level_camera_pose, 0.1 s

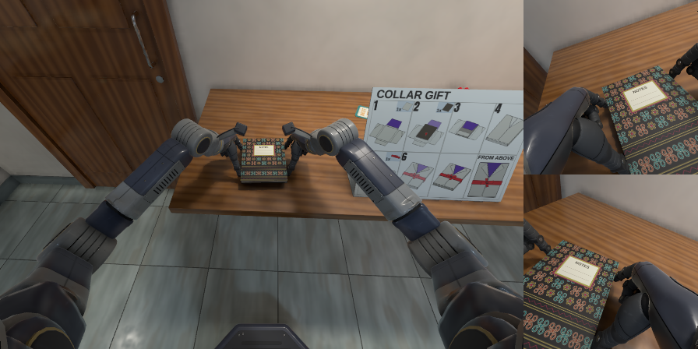R 81 528 507, -36 93 0, 0 0 100, 67, tips 13 -8 124, 15 103 124, 6 44 74, -10 40 66, -21 39 60. L -68 528 505, 36 93 0, 2 0 -100, 66, tips 12 8 124, 14 -102 125, 6 -43 74, -10 -41 66, -21 -39 60. Base. Head 0 50. Camera 564, 0 77 64, 100 0 0
R520632377464593500500500600067t500500500i500500500m500500500r500500500l500500500 L483632376536593500502500400066t500500500i500500500m500500500r500500500l500500500 B500500500 E500500

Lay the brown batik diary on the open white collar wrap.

R518629375463593500499500600065t514501501i507497501 L486629375538593500501500400066t515499500i506499501m500500499l501500500
